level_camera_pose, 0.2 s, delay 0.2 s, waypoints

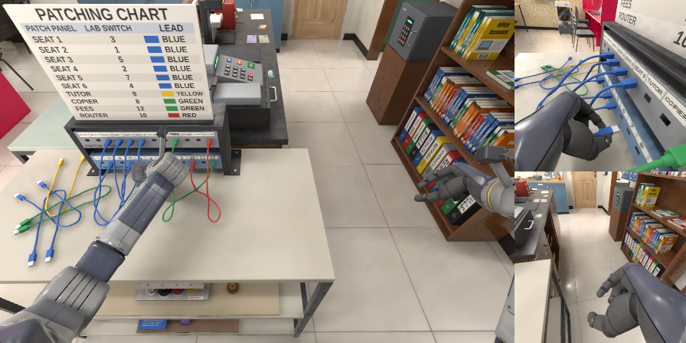R 371 436 345, -45 85 28, 53 0 85, 15, tips 15 25 124, 15 68 125, 6 43 74, -10 40 66, -22 39 59. L -324 576 543, -2 75 66, 100 -2 4, 1, tips 18 -36 124, 16 -59 126, 7 -45 62, -10 -43 56, -22 -42 51. Base. Head 0 47. Camera 1494, 0 73 68, 100 0 0
R593609336455585528553500585015t500500500i500500500m500500500r500500500l500500500 L419644386498575566600498504001t500500500i500500500m500500500r500500500l500500500 B500500500 E500500

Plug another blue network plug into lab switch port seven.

R593609336455585529554500584015i500499500r500501500 L419649392499575566600498504000t499481493i504522490r500501500 E499500
